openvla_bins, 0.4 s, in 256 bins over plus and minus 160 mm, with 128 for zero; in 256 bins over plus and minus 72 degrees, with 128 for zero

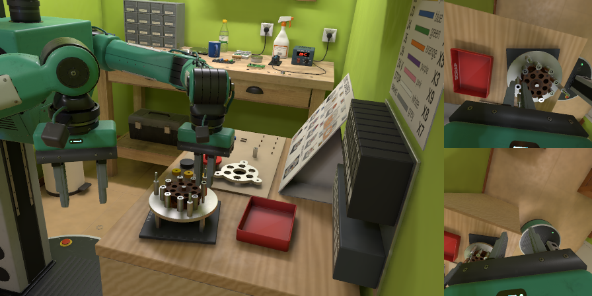R -222 78 584, -6 91 41, -96 6 -28, 46. L -38 70 792, -6 91 40, -97 -15 19, 13. Camera 503, 6 -91 -41

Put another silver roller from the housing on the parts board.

128 128 128 128 128 128 107 129 121 125 128 128 128 23
